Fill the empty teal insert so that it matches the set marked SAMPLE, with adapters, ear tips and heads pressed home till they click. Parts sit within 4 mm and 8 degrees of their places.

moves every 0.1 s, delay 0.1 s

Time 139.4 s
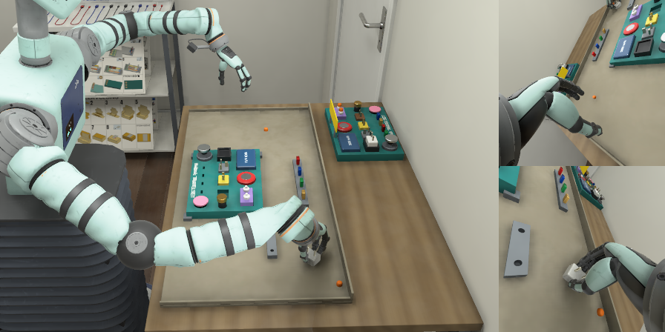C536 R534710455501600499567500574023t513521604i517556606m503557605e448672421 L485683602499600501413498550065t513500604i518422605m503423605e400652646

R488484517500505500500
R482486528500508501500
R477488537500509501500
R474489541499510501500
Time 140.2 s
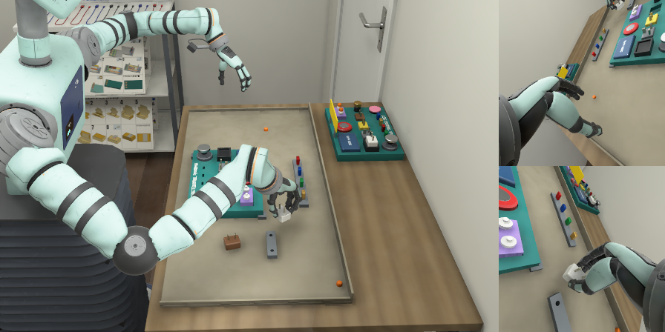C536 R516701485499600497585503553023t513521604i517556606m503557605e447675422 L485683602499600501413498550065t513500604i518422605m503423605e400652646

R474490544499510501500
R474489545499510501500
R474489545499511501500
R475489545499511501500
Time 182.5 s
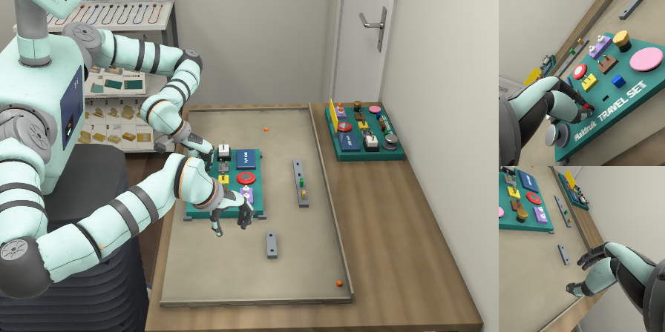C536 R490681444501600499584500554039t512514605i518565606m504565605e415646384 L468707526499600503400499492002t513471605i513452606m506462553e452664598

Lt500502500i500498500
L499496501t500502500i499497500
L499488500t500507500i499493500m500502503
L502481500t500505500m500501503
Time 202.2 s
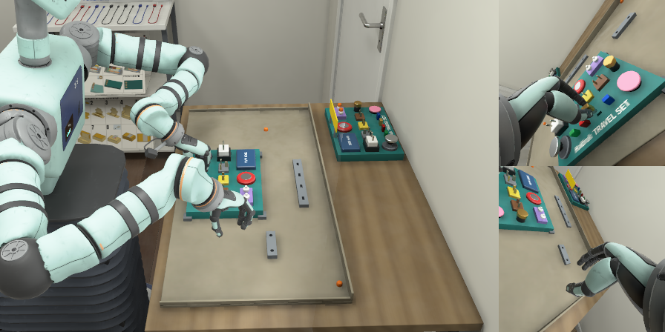C536 R490681444501600499584500554039t512514605i518565606m504565605e415646384 L468702517507599509400507497000t512470604i514454606m506462553e457658585

L498499501
hold
hold
L499500501500497497500
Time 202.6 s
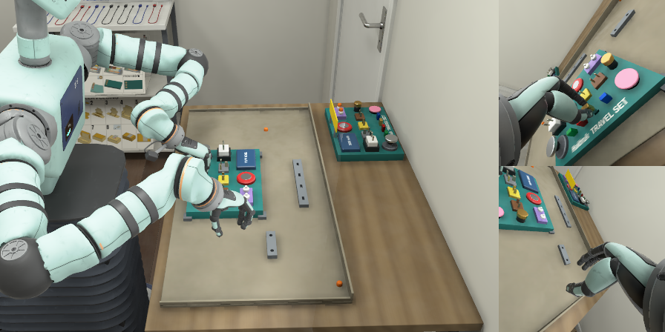C536 R490681444501600499584500554039t512514605i518565606m504565605e415646384 L467703517507599509400507497000t512470604i514454606m506462553e457658585

L499502502500494495500
L498502501500495497500
L498501500
L498500500
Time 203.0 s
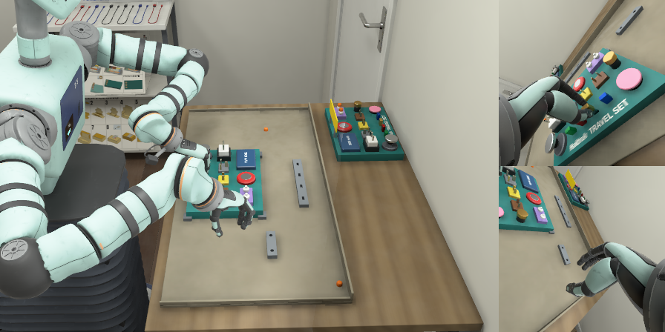C536 R490681444501600499584500554039t512514605i518565606m504565605e415646384 L467704517511599509401512491000t512470604i514454606m506462553e458657583

L497500499
hold
L498499499499500501500
L499499501497500503500
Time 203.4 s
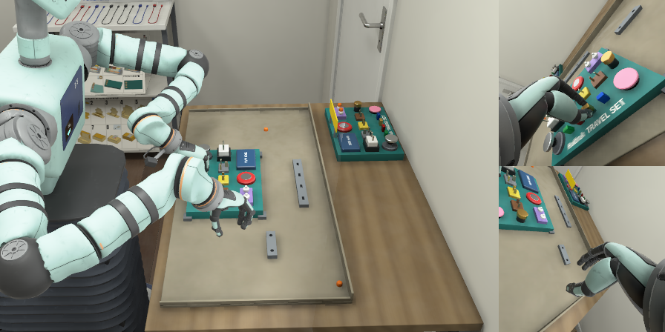C536 R490681444501600499584500554039t512514605i518565606m504565605e415646384 L467705516510599509401511491000t512470604i514454606m506462553e458658582

L501500503495500505500
L501500504494500505500
L501500504495500504500e493512514
hold
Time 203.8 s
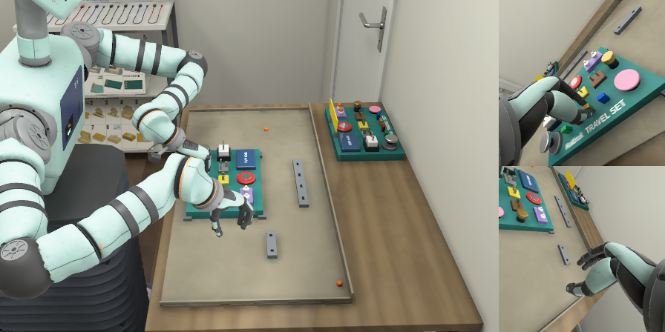C536 R490681444501600499584500554039t512514605i518565606m504565605e415646384 L468705517504600502401504490000t512470604i514454606m506462553e456662588

L500499502
hold
L499499501
hold
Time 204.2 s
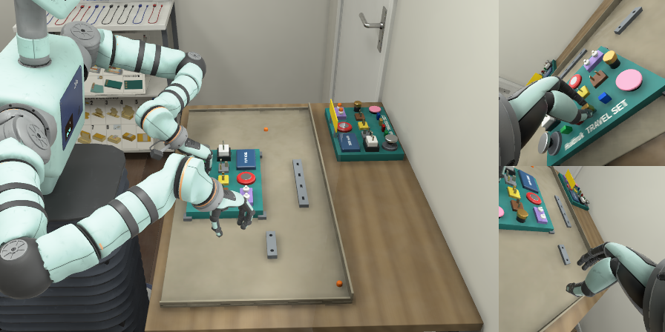C536 R490681444501600499584500554039t512514605i518565606m504565605e415646384 L468705517503600501401503490000t512470604i514454606m506462553e455662589

hold
Lt503485495i503514495
Lt503484494
L499500501500499500500i502515494
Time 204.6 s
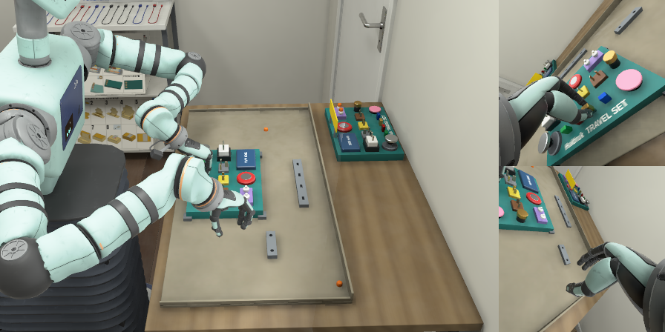C536 R490681444501600499584500554039t512514605i518565606m504565605e415646384 L468705517503600501401503490000t513470604i516454606m506462553e455662589

L498502501i500516493
L498503501t502486495
L499504501
L499504501
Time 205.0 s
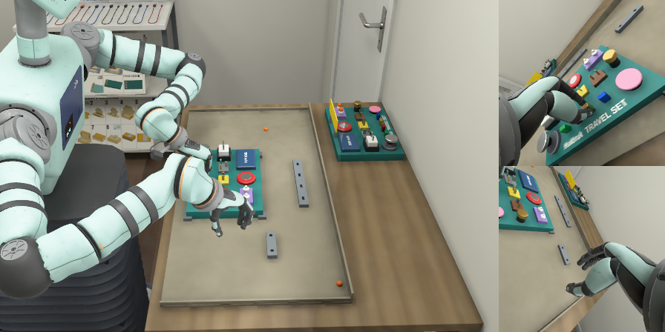C536 R490681444501600499584500554039t512514605i518565606m504565605e415646384 L468706517503600501401503489000t513470604i513454606m506462553e455663589

L498505501
L499506501
L499506501
hold
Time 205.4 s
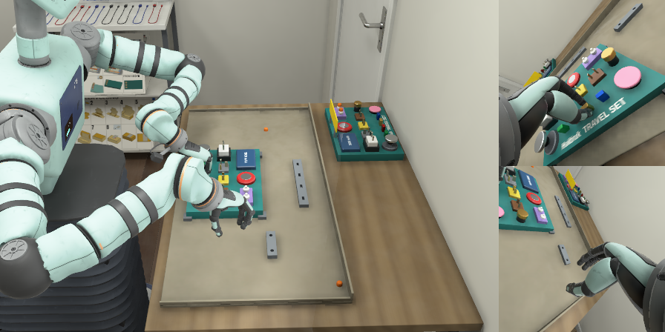C536 R490681444501600499584500554039t512514605i518565606m504565605e415646384 L468708517503600501401503489000t513470604i514454606m506462553e454664589

hold
L499501501
L499498501
L499497501
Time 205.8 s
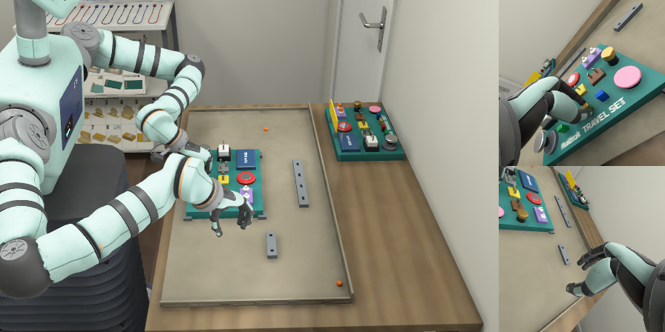C536 R490681444501600499584500554039t512514605i518565606m504565605e416646384 L468707517503600501401503489000t513470604i514454606m506462553e455663589

L499496501
L499496501
hold
hold
L499498501t501492497i501508497
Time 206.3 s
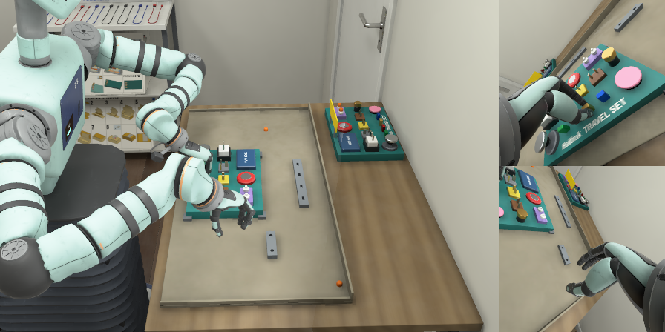C536 R490681444501600499584500554039t512514605i518565606m504565605e415646384 L468707518503600501401503489000t513470604i514454606m506462553e455663589

L499499501t500501500i500501500
Li500499500
Lt500501500i500498500
L499498501t500501500i500498500
L499496501t501502500i500497500
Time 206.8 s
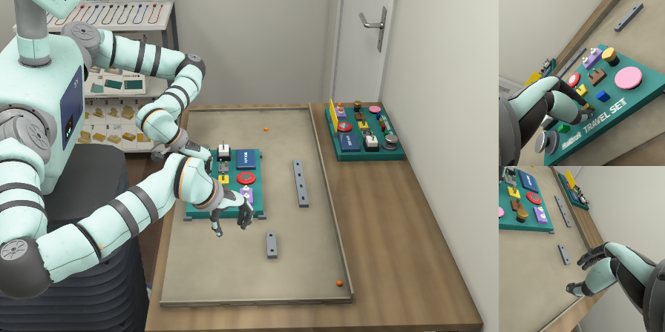C536 R490681444501600499584500554039t512514605i518565606m504565605e415646384 L468707518503600501401503489003t513473605i513452606m506462553e455663589

L498490501t500507500i499492500m500501503
L498483501499500501500t500506500m500502504
L499475501499500502500t499503500i499495499m500501506
L499470501499500502500m500500503
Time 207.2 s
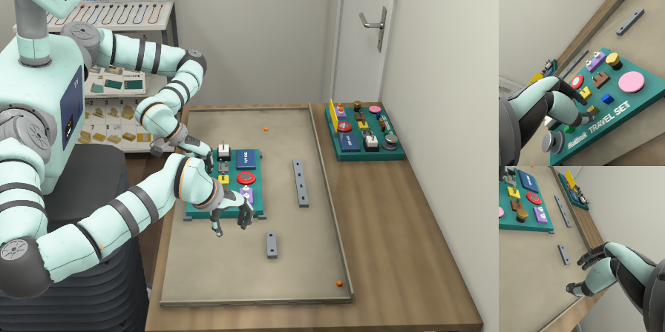C536 R490681444501600499584500554039t512514605i518565606m504565605e415646384 L468700518501600500401501489011t513478605i513445606m506464557e456658589

L499475501500500502500t500499500
L499482501500500502500m499500502
L499490500
hold
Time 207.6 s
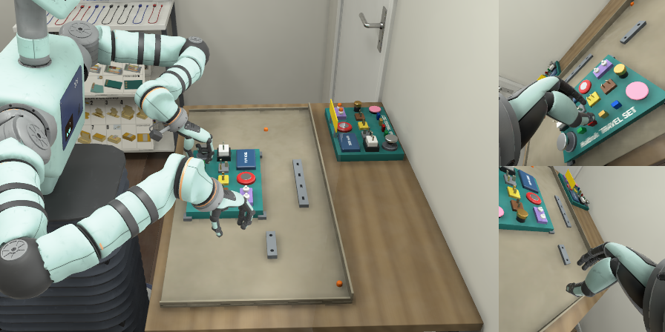C536 R490681444501600499584500554039t512514605i518565606m504565605e415646384 L468693518499600500401499489011t513477605i513444605m505464560e458650589

Lm500500502
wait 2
Lt500503500i500495501
Lt500513502i500485502
Lt500525501i500477501m500500501
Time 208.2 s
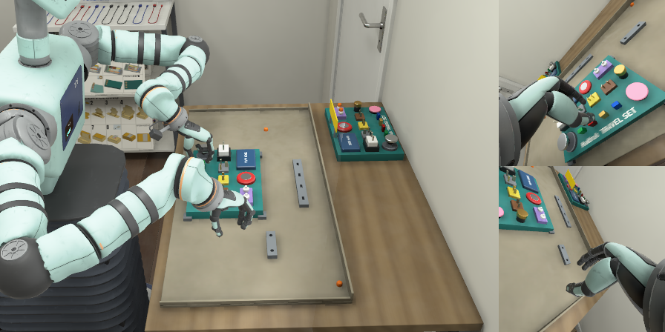C536 R490681444501600499584500554039t512514605i518565606m504565605e415646384 L468693518499600500401499489018t512481605i512438606m505464561e458650589

Lt500528498i500473497
Lt500521497
hold
hold
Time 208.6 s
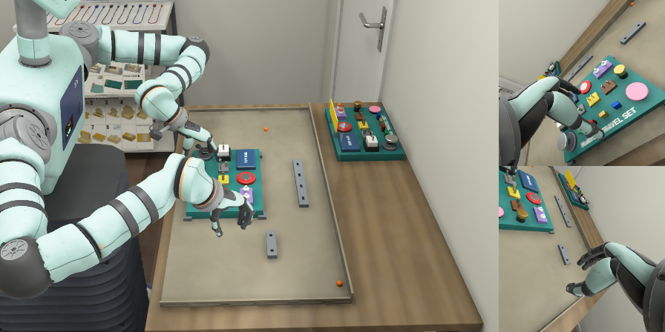C536 R490681444501600499584500554039t512514605i518565606m504565605e415646384 L468693518499600500401499489058t512509604i512412604m505464562e458650589

hold
hold
L499497502
L499489503
L501481505t500493501i500506501e501491505
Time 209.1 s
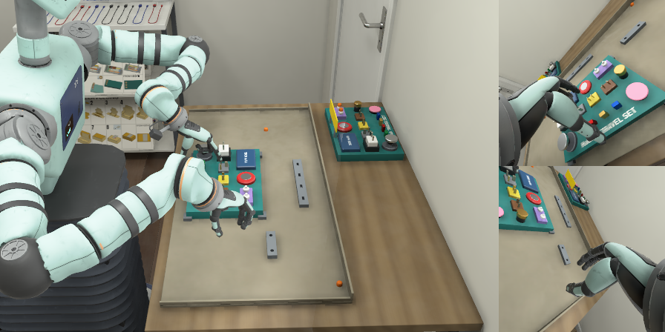C536 R490681444501600499584500554039t512514605i518565606m504565605e415646384 L468692518499600500401499489060t512510603i512411603m505464562e458649589

L507483515500502500500t500490499i500513495
L513491525500504500500t500487494i500518488
L519503535500505500500t500487488i500513488
L523512542500505500500t500490488i501510492
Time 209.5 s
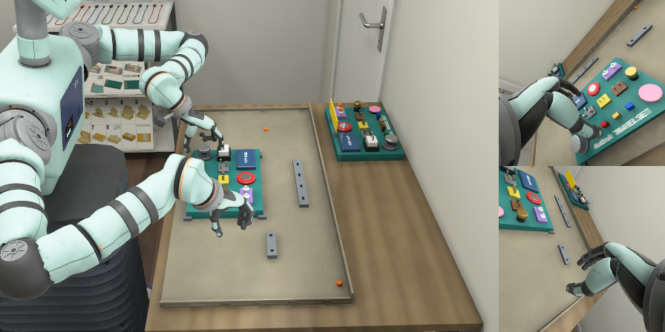C536 R490681444501600499584500554039t512514605i518565606m504565605e415646384 L472687525498600500400498494039t513498601i512429596m505464562e454653601

L524516544500505500500t501490492i502510498
L524516542500505499500t501490496i501510499
L524516541500505499500t501490499i500505500
L523516541500506499500t501492500i500503500
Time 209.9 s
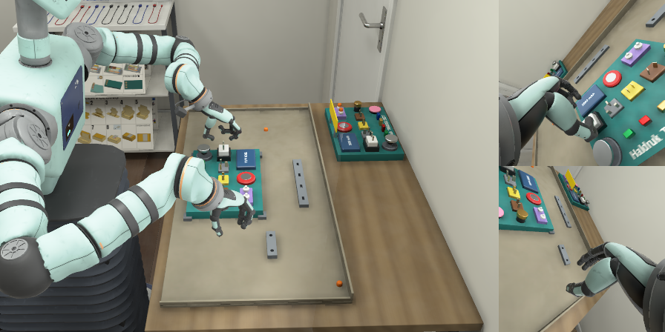C536 R490681444501600499584500554039t512514605i518565606m504565605e415646383 L483694544498600500400498501020t514485591i514440592m505464562e440662619

L523516541500506499500t500501499i501502499
L523516542500505499500t499504500i500502500
L523515543500505499500t500499500i500502500
L523515544500506499500
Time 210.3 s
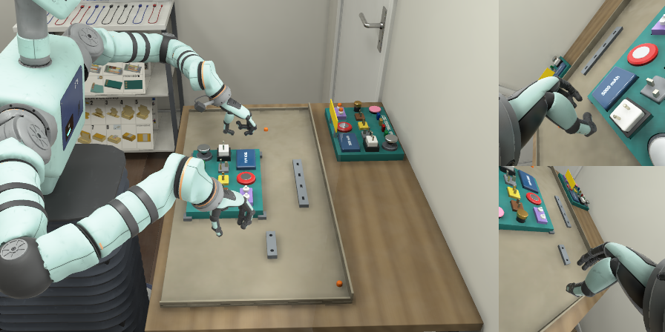C536 R490681444501600499584500554039t512514605i518565606m504565605e415646383 L494702563498600500400498510018t513483591i514443591m505464562e429663629

L524515544500506500500t501496500
L524514543500505500500t500499499i500502499
L522514540500505499500t500496498i501505498m500499499
L520513536500505499500t500500499i500501500m500499500
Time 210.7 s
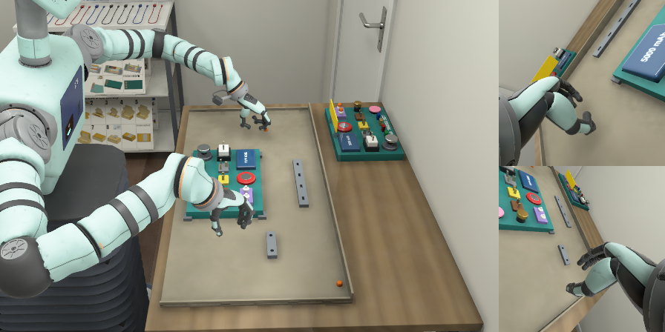C536 R490681444501600499584500554039t512514605i518565606m504565605e415646383 L505709582498600500402498518013t514479590i514444591m505464562e423662634

L514512527t500497499i500503499m500500499
L508509517500502499500t500500501i499497501m500500501
L503504508
hold
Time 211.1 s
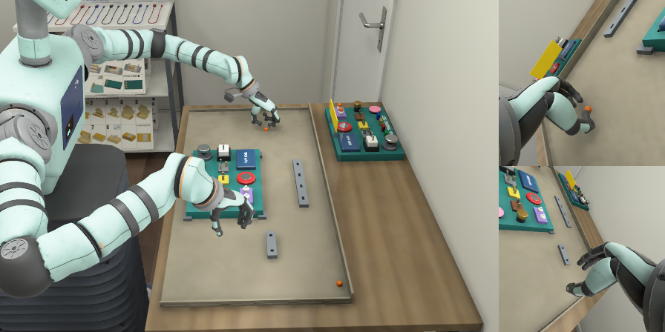C536 R490681444501600499584500554039t512514605i518565606m504565605e415646383 L511714593499600500403499523010t514477590i515445591m505464562e423662634

L499498499
hold
hold
hold
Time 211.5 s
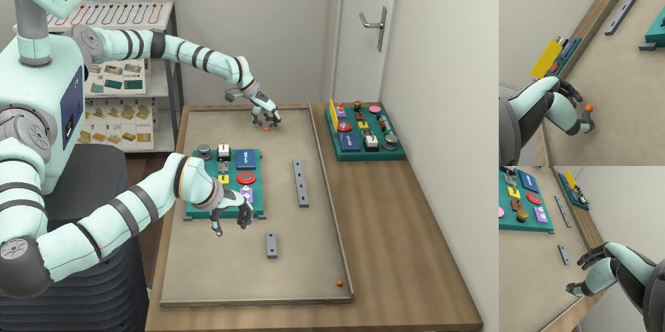C536 R490681444501600499584500554039t512514605i518565606m504565605e415646383 L511714592499600500403499523012t514478590i514443591m505463562e423662634

L499498499
L499498498
hold
L499499500
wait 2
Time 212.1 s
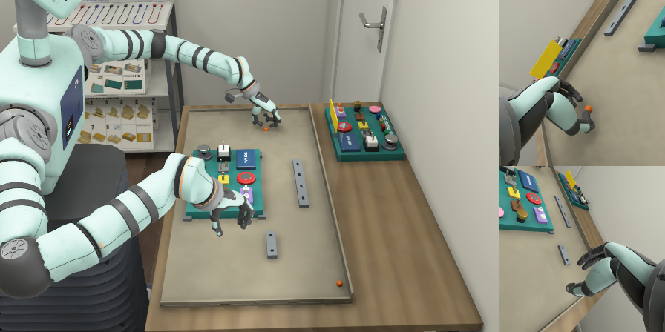C536 R490681444501600499584500554039t512514605i518565606m504565605e415646383 L511714592499600500403499523012t514478590i514443591m505463562e423663633

L500504500
L500510500501500501500
L500509500
L500504500500500500500
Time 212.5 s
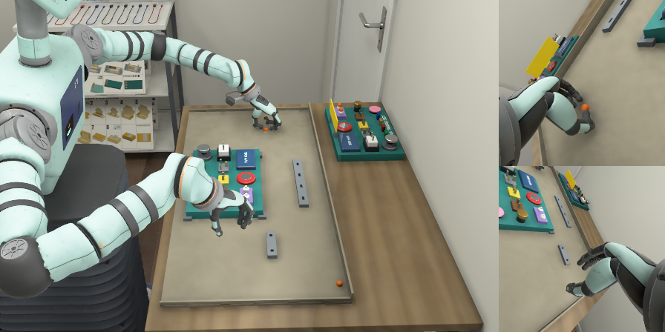C536 R490681444501600499584500554039t512514605i518565606m504565605e415646383 L511718592498600501403498523012t514478590i514443591m505463562e424664632

L499501500
Li500500501
hold
Lt500497500i500502501
Lt501495500i501504501
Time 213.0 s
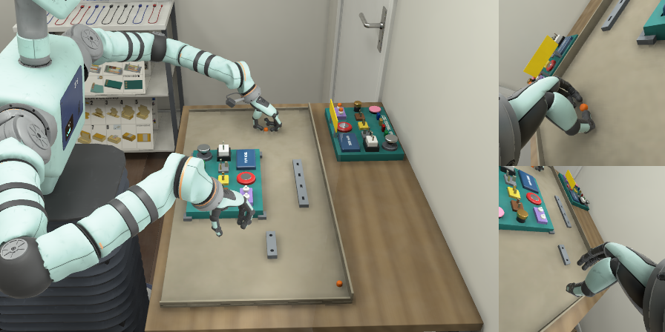C536 R490681444501600499584500554039t512514605i518565606m504565605e415646384 L511718592498600500403498523012t514478590i514444591m505463562e424664632

Li501505500
hold
Li500505500
Lt500499500i500504501
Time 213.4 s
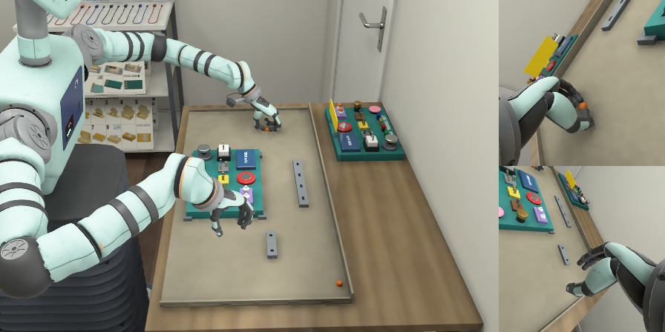C536 R490681444501600499584500554039t512514605i518565606m504565605e415646383 L511718592498600500403498523005t515473590i515448591m505463562e424665632

Lt500499500i500504501
Lt500502500i500501500
Lt500499498i500502498m500500499
Lt500498498i500503498m500500497
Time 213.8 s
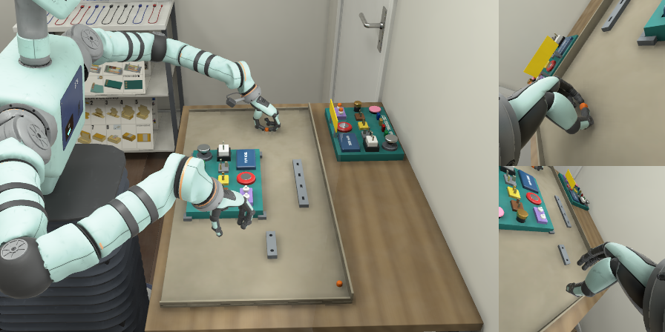C536 R490681444501600499584500554039t512514605i518565606m504565605e415646383 L511718592498600500403498523005t515473591i515450592m505463562e424665632

Lt500497499i500504499
Lm500500497
L499498500m500500497
Lt500497499
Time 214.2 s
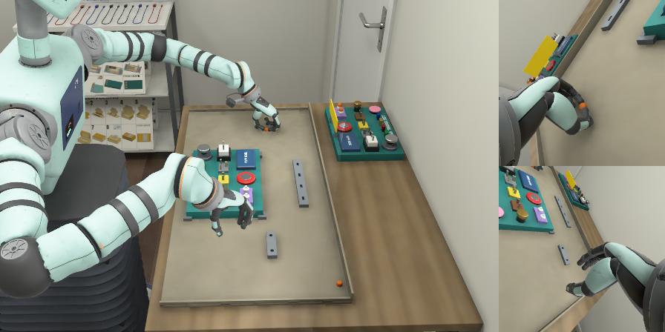C536 R490681444501600499584500554039t512514605i518565606m504565605e415646383 L511718592498600500403498523003t515472590i515451591m505463559e424664632

L499498501i501504499m500500497
hold
L499497500m500500498
L499495500t501496499m500499498
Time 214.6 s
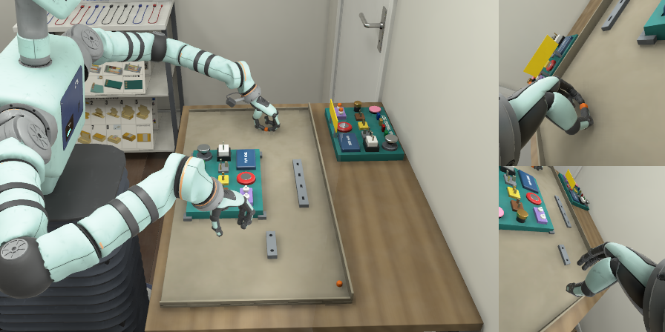C536 R490681444501600499584500554039t512514605i518565606m504565605e415646383 L511718592498600500403498523003t515472590i516451592m505463556e424664632

L499494500
hold
hold
hold
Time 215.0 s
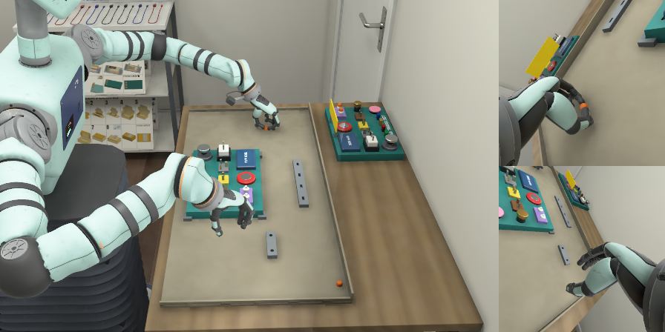C536 R490681444501600499584500554039t512514605i518565606m504565605e415646383 L511717592498600500403498523003t515472590i516451592m505462554e424664633

L499493499
L499488497
L498485491
L497485484
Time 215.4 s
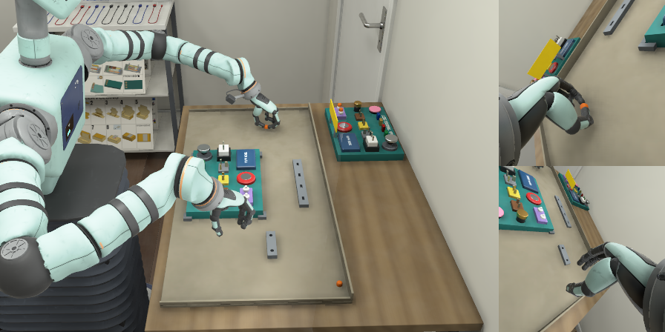C536 R490681444501600499584500554039t512514605i518565606m504565605e415646383 L511714591498600500403498523003t515472590i516451592m505462554e424662633

L496487475
L495490468i500505498
L493492464
L492493463
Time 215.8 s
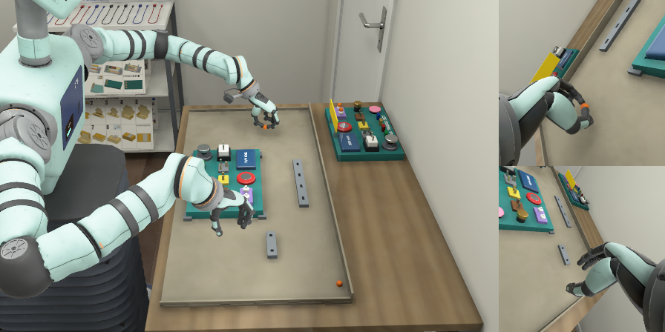C536 R490681444501600499584500554039t512514605i518565606m504565605e415646383 L510709579498600500403498523003t515472590i515452592m505462554e428663630

L492495463
L493495462
L493495462
L494494463
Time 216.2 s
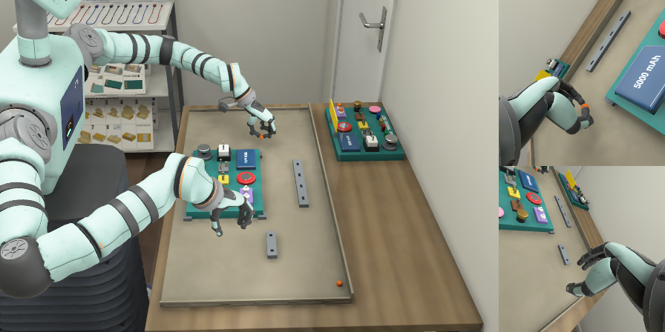C536 R490681444501600499584500554039t512514605i518565606m504565605e415646383 L507707562498600501403498523003t515472591i515452592m505462554e435666623

L494494463
L493494463
L492494463
L492495462
